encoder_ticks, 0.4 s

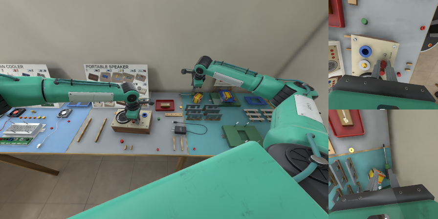R joints 70 64 -71 101 63 -80 146, 642 -430 142, 35 -13 -93, 88 -30 37, 30. L joints 100 14 -114 100 96 -68 -32, 526 -12 94, 0 1 -100, -91 42 0, 17. Torso joints 625. Base. Head -20 49. Camera 129 -29 611, 62 -23 -75, -34 -94 0
2841,2776,1246,3201,2767,1133,3706,30,3186,2202,753,3183,3144,1278,1687,17,625,0,0,2048,1819,2602

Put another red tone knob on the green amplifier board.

2841,2775,1246,3198,2767,1134,3705,30,3176,2200,748,3178,3135,1284,1688,8,625,0,0,2048,1818,2602
